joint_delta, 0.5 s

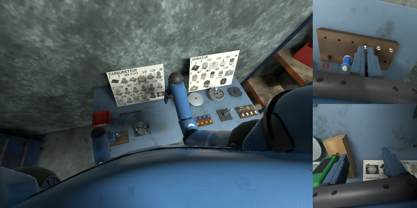R joints -3 8 103 0 -112 -9, 479 -195 195, 0 0 -100, -20 98 0, 70. L joints 11 -19 106 0 -87 -11, 309 262 55, 0 0 -100, -1 100 0, 8. Torso joints 844. Base. Camera 93 -12 930, 45 -9 -89, -20 -98 0

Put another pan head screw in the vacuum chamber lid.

R500500499500500500500 L358501574494427513492 B500500500
